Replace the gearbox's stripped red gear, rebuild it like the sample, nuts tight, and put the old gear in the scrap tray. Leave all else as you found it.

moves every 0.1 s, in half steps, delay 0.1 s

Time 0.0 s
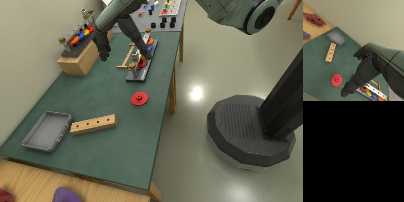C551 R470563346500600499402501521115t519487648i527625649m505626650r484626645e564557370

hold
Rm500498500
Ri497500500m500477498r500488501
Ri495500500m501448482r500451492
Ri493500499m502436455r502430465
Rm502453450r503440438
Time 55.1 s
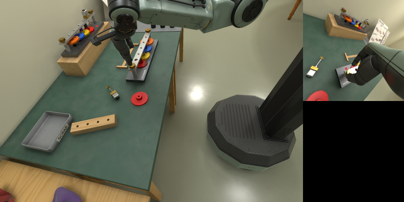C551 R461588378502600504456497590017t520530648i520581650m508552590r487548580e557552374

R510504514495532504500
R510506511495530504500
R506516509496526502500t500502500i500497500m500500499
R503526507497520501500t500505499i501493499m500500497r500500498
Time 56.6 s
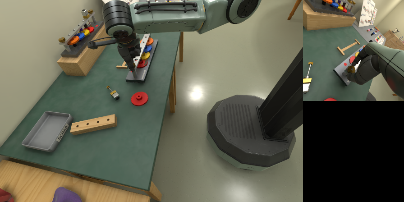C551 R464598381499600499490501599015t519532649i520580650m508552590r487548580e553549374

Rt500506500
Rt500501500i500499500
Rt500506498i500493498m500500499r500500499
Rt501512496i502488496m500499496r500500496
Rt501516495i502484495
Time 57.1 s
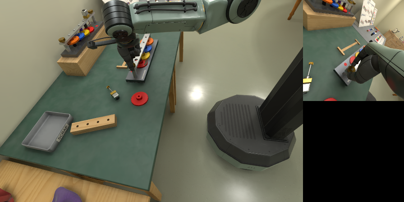C551 R463598381499600499490501599010t520536649i520577650m508552589r487548579e553549374

Rm500500496r500500496
Ri502485496m500500496r500500497
R500498500m500500496r500500497
Rm500500496r500500497
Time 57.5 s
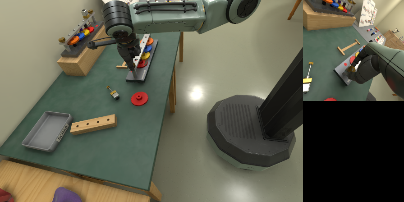C551 R464598381499600499490501599009t520536648i521577650m508552584r487548574e553549374

Rm500500496r500501497
hold
R500498500500482500500m500500496r500501497
R500498500500452500500
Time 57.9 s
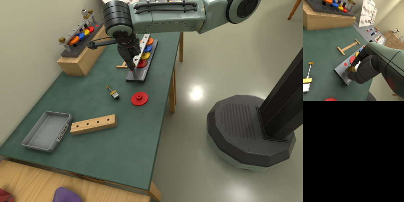C551 R463598381500600499488501599009t519536648i521577650m508552579r487549571e553549374

R500498500500432500500
R502498501499426502500m500502498r500501498
R502498501499424502500
R500498500499424502500
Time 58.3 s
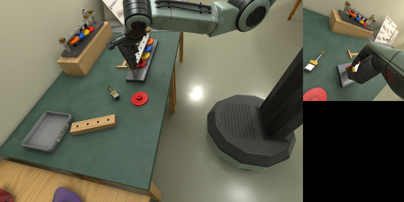C551 R464598381500600499441501580010t520536648i521577650m508553576r487550568e564559379

R500498500499426502500
R501498503499430502500
R501498503499430502500
R499498502499432502500
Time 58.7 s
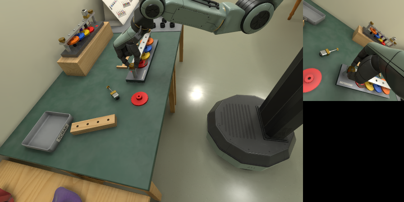C551 R463598381500600500407500536010t520536648i521576650m508554575r487551567e573566386

R499498502500434500500
R499498502498432499500
R499498502498432499500
R499498502497432501500
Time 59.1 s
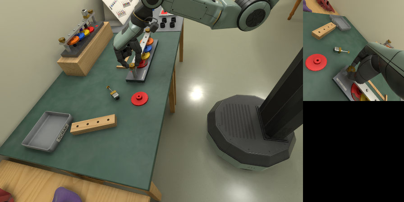C551 R463598381501600501401501484010t520536649i521576650m508554575r487551567e574567392

R499498502497432501500
R499498502498430499500
R500498500499428497500
R500498500499426497500
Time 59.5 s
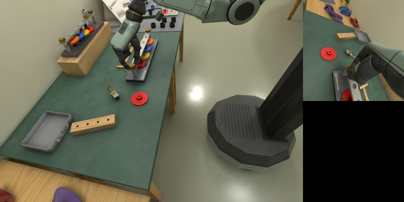C551 R463598381500600501423500436010t520536648i521576650m508554575r487551567e568563398

R499498502498426499500
R500498500498430499500
R500498500499430497500
R500498500499444497500
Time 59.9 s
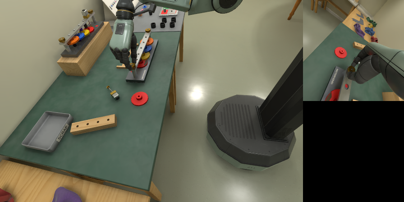C551 R463598381499600501469500405010t520536648i521576650m508554575r487551567e555553402

R500496500499472497500
hold
hold
hold
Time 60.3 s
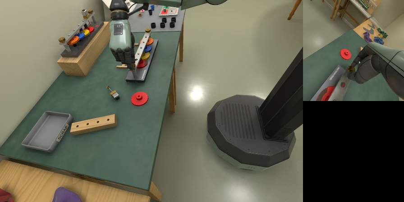C551 R463598381500600500488500401010t520536648i521576650m508554575r487551567e547545403

R500498500t500508498i501491498r500501500
Rt500501500i500499500r500501500
Rt500499500i500501500r500499500
Rr500499500
Rt500499500i500501500
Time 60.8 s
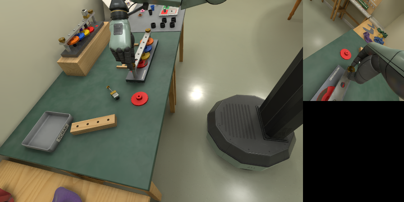C551 R462597381500600500488500401013t521534649i520578651m508554575r487551567e547545403

hold
Rt500499500i500501500
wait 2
Rm500499505r500499504
R500500500500512500500t499500500m500499507r500499506
R502500501500540500500r500500508
R502500501500560500500r500499507
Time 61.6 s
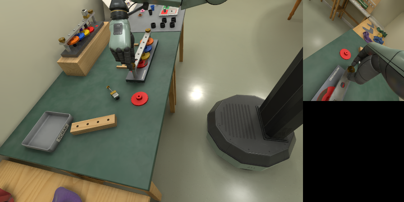C551 R462597381500600500484501401014t520533649i520580650m509553580r487549571e548546403

R503500499500568500500m499500503r500499505
R503500499500572500500r500499503
R500502500500572500500m500500503
R498502499499572502500m500500503
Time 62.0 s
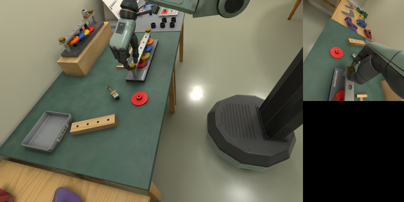C551 R463597381501600500438501422014t520533649i521580651m508553584r487548578e561559400

R500502500501570503500
R500500500502570501500m500500503r500500501
R498500499500568500500
R498502499502568501500m500500502
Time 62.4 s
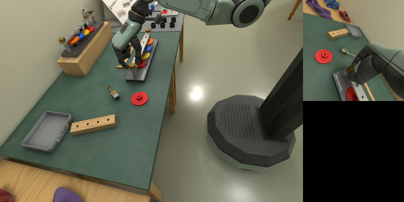C551 R463597381501600499406500466014t520533649i521580651m508553587r487548579e572566395

R498500499503568499500m500500502
R501500498503566499500
R500500500503566499500
R498502499501568498500
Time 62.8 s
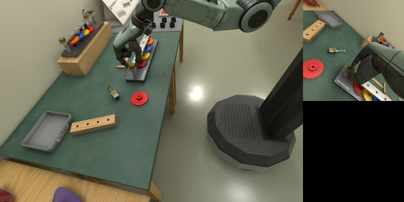C551 R463597381500600499402500518014t519533649i521580651m508552589r487548580e575567389

R498500499501570498500
R498500499503572499500
R500500500503574499500
R500500500501576498500
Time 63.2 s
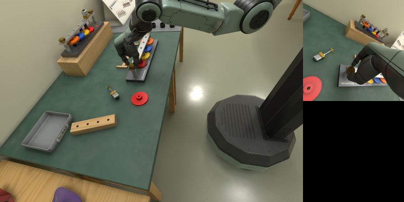C551 R463598381499600498425501566015t519532649i521580651m508552590r487548580e570564383

R498500499501578498500
R498500499502578497500
R501498498502564497500
R501496498499534497500
